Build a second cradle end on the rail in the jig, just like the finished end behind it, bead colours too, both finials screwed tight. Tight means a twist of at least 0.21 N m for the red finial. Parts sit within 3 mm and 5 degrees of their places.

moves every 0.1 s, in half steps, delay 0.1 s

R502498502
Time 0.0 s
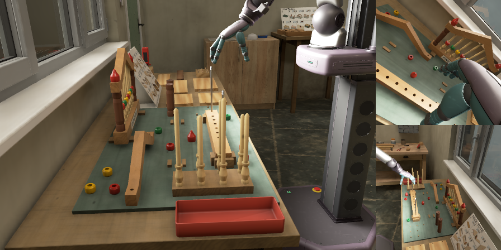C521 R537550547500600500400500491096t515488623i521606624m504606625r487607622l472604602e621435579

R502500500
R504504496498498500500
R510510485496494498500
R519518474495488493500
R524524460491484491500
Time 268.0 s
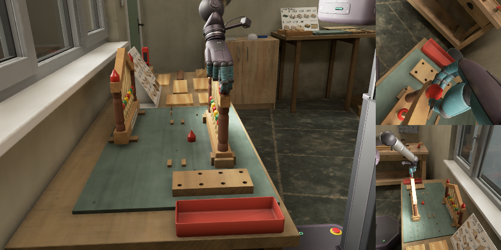C521 R525561492499600510512510401024t514526624i524566626m506564625r490543556l478541551e564449563

Rt501490500i500511500m500513500r500499502l500500503
Ri500508500m500513500r500498506l500499503
Rt501496500m500508500r500498506l501498506
Rm500501500r500500502
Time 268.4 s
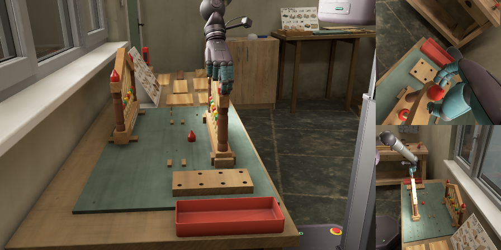C521 R525561492499599510511510401044t515517624i523576626m506576625r490541559l478541553e564449563

Rt500501500r500499503l500500503
R502500500500496500500i501500500r500499503l500500502
R502500500500468500500l500500502
R502498500500434500500r500500502
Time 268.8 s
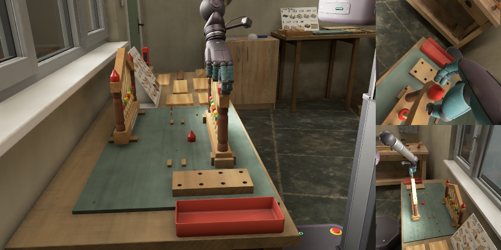C521 R525561492499599510512510401045t515517624i523577626m506577625r490540564l478540558e564449563

R502498500500400500500
R502498502500378500500
R504498502500366500500
R502498502500362500500
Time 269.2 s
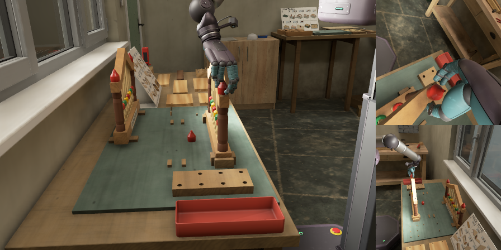C521 R525561493495599509549510414045t515517624i524577626m506577625r490540565l478539559e559455560

R504500500502360500500
R502500502502360500500
R502500502502360500500
R502498504502362500500
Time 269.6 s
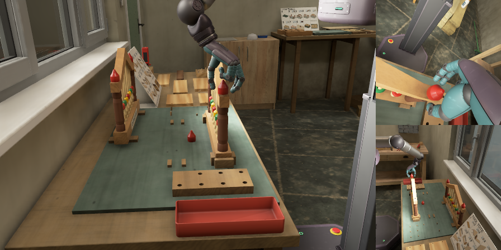C521 R525561493490599501597510478045t515517624i524577626m506577625r490540566l478539559e549458549

R502498502502362500500
R500498502502360500500
R500498502502360500500
R500498502502360502500e495464470
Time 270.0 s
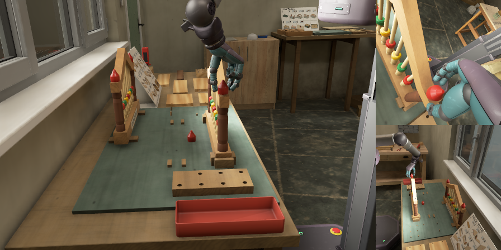C521 R525561493492599493575511565045t515517624i524577626m506577625r490540566l478539559e544455538

R500498500500362502500
R502498500500362502500
R502498500500362500500e516452503
R502498500500362500500
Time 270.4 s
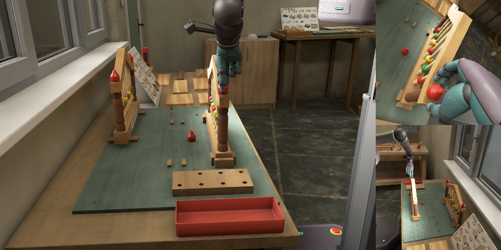C521 R524561493500599489502511599045t515517624i524577626m506577625r490540566l478539559e544448534

R500498500500362502500e529454525
R500498500500362502500
R502498500500362502500e540456544
R502498500500364502500
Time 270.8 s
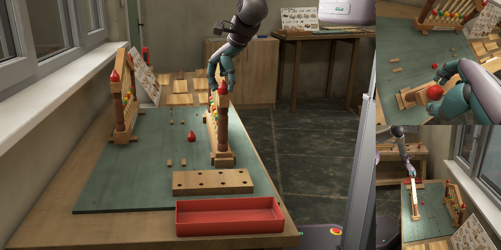C521 R524561493508599493428511568045t515517624i524577626m506577625r490540566l478539559e549440537

R504500500500376500500e544468548
R504500500498394500500t500505500i500494500m500496500
R504500500498432500500
R502498500498466502500t500505500i500494500m500496500
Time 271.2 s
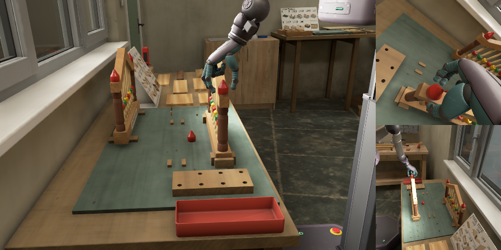C521 R524561493511599500401511507045t515517624i524577626m506577625r490540566l478539559e556433544

Rt500504500i500493499m500496500
Rt500504500i500494500m500496501
Rt500504500i500494500m500496500
Rt500504500i499500500m500495500
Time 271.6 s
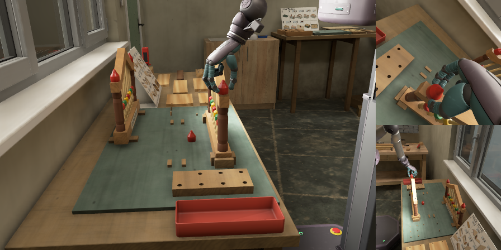C521 R525561493510599502402510485030t515524624i524567625m506570625r490540566l478539559e557433546

Rt499500500m500494500
Rt500499500
Rt500502500i500498500m500500499
Rt501510498i500494499m500497498r500501499l501500499
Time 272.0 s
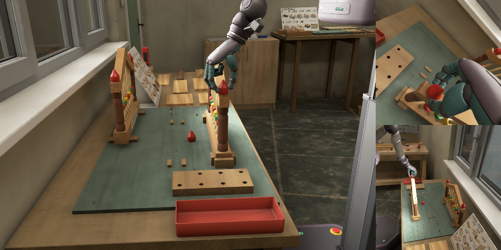C521 R524561493510600501402510485027t515524625i523567626m506565626r490540566l478539559e558433546

Rt501517496i499491498m500494497r500500497l501500497
Rt501515496
Ri499491498m500494498r500500497
R502498500500506500500r500500497l501500498
R502498500500532498500l501501498
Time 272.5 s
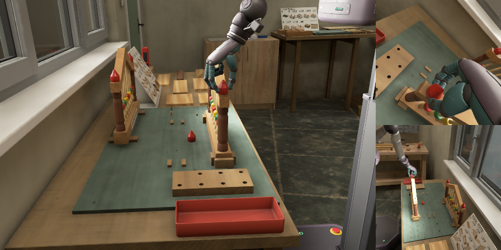C521 R525561493510600501402510485024t515527624i524566626m506565625r490540563l479539557e558433546

R502498500500566498500r500500497l500500498e475514475
R502498502500600498500t502514496r500501497l500500498
R502498502500622500500t503517495i498491497m500493498l500500498e458536458
R502498502502634500500t504519495r500501498l500501498
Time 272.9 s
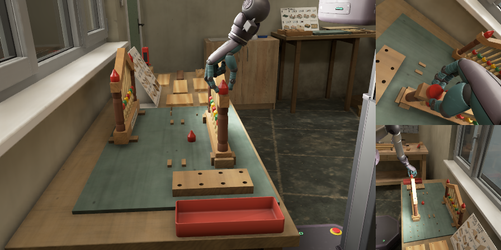C521 R525561493510599498401511508023t514527624i524565626m506565625r490540560l479540554e554435543

R504498502502638498500t504521494i498490497m499492497r500501498l500501498e458548456
R506498502502640498500
R506498502500640498500t505521494r500501499l500501499
R506498502500640498500i498489497r499502499e478550489
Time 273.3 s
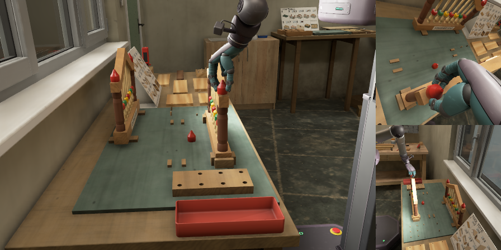C521 R524561493505599491444511582023t514527624i524565625m506564625r490541557l478541552e547442536

R504498502500640498500
R504500502500640498500
R504498502500640498500
R504498502500640500500e503542530
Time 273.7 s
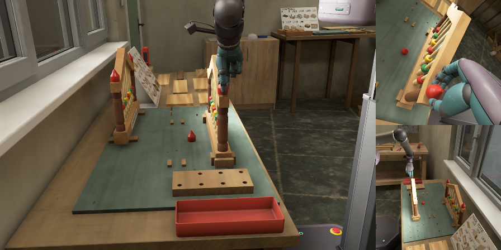C521 R525561493497599490524511597023t514527624i523565625m505563624r490543556l478542551e544450534

R502498502500640500500
R502500502500640500500
R502500502498640500500m501494498
R504500502498640500500
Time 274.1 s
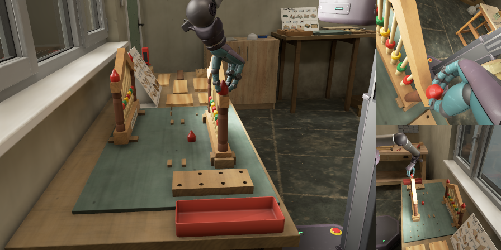C521 R525561492491599495582510557023t514527624i523565625m505563624r490543556l478542551e545457540

R502500502498640500500
R502500502500640500500
R500500504500642500500
R500500504500642500500
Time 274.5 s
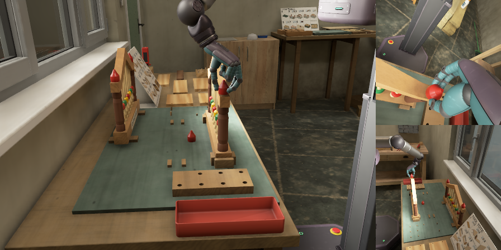C521 R525561492491599503594510468023t514527624i523565625m506563625r490543556l478542551e551459551

R498500504500640502500
R498500504500626502500
R498500504500608502500t504516496i499491498m500495499
R500500504498570502500t501505499i500497499m500498499
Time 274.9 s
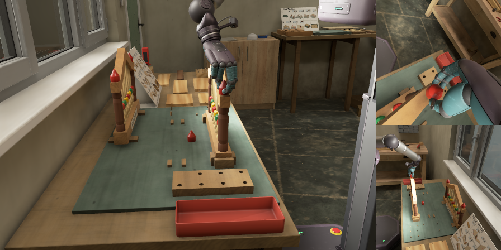C521 R525561492496599510541510409023t514527624i524565626m506564625r490543556l478542551e561454562

R502500504500536502500t500499500i500501500m500501500
Rt500497500i499503500m500503500
R502500502t501495500i499505500m500505500
R502500502500500500500t501490500i500511500m500511500r500498504l501498502
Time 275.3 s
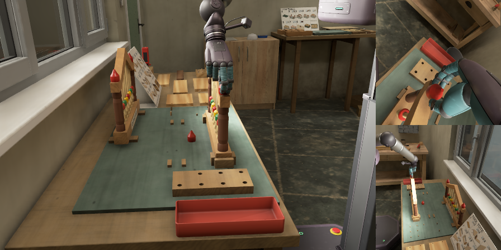C521 R525561493499600510511510401027t514525624i524567626m506566625r490543556l478542551e564450564

Rt501493500i500508500m500511500r500499504l501497503
Rm500507500r500498507l500499504
Rm500501500l500499503
Rr500500504
